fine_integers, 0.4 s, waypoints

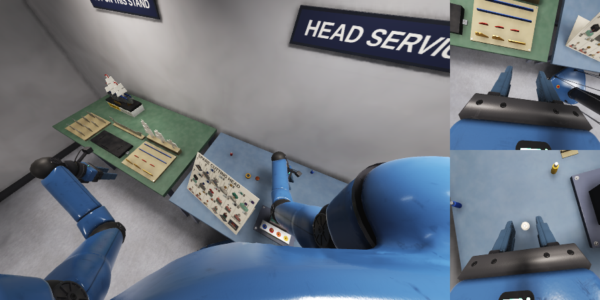R 377 -495 879, -41 -38 -83, -69 73 0, 45. L 565 444 1096, 32 -28 -90, -68 -74 -1, 51. Base. Camera 102 -18 1745, 58 -14 -80, -24 -97 0
37680,-49463,87910,9497,-23888,2901,4523,56525,44443,109554,27247,-10620,6123,5118,0,0,0

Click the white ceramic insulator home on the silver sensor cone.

37463,-50754,83774,13439,-20233,5544,4523,56502,44439,109566,27244,-10620,6129,5118,0,-2,0
